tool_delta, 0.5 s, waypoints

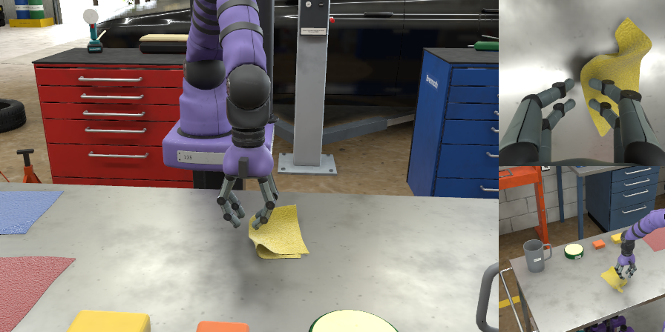R -2 425 825, 0 100 0, 98 0 -19, 20, tips 18 -18 146, 18 18 146, -18 18 147, -18 -19 147. Camera 1305, 0 36 93, 100 0 0

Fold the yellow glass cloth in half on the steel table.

R500512472500500500501t500500500i500500500m500500500r500500500
